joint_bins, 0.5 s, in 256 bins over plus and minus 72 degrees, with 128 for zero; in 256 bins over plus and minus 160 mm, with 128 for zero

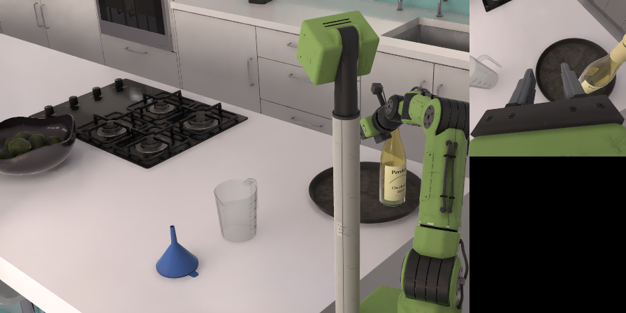R joints -18 31 33 89 -8 17 154, 402 446 271, 27 74 -62, 94 -33 1, 46. Torso joints 280. Camera -1098 -616 1150, 62 64 -45, 69 -72 -8

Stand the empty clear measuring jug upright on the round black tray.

123 141 133 125 111 134 106 125 128
